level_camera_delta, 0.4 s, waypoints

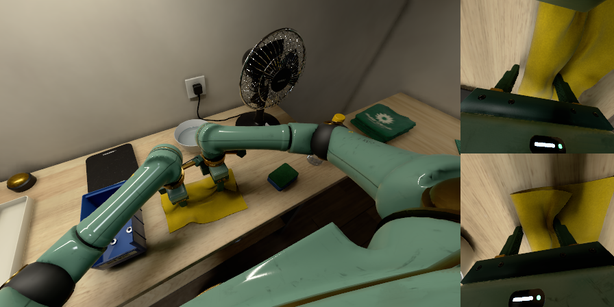R -49 537 329, -1 100 0, 43 0 -90, 62. L -166 530 277, -8 98 16, 42 18 -89, 70. Base. Head -25 50. Camera 555, 0 77 64, 100 0 0

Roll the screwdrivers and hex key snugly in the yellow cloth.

R500500500 L502493498524500511500 B500500500
